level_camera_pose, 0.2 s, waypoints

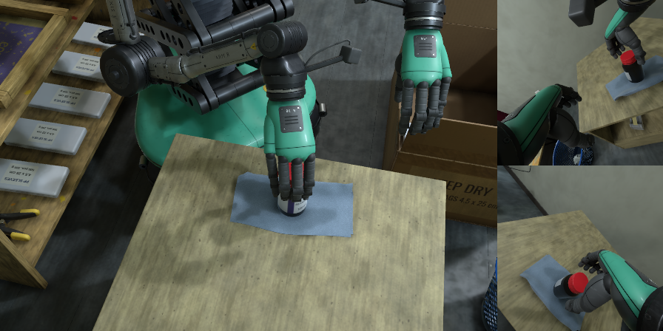R 65 686 481, 1 100 1, 10 0 -100, 74, tips 15 2 125, 21 91 126, 4 91 125, -12 91 122, -27 91 108. L 250 654 582, -1 98 -18, 6 18 98, 74, tips 15 -2 124, 21 -92 126, 4 -91 125, -12 -92 121, -28 -93 108. Camera 1312, -2 81 58, 100 2 0
R516672370501600501510500400074t500500500i500500500m500500500r500500500l500500500 L563664395499598482506518598074t500500500i500500500m500500500r500500500l500500500

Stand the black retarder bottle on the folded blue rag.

R506657375500600501509501400075l500502499 L562663396499598482506518598075t500501500i500500499r500501500
